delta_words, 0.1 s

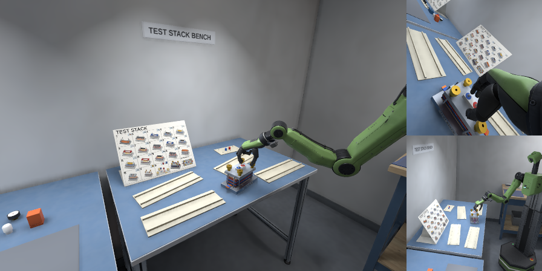R 215 418 820, -7 99 12, -90 -11 43, 35, tips 15 22 124, 24 72 125, 7 72 125, -10 40 66. Base. Camera 559, 0 32 95, 100 -1 0

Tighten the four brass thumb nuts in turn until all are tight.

R left 15 down 1 near 16 tipaway 8 ccw 14 tipright 4 close 1t499500500i500500500m500500500r500500499
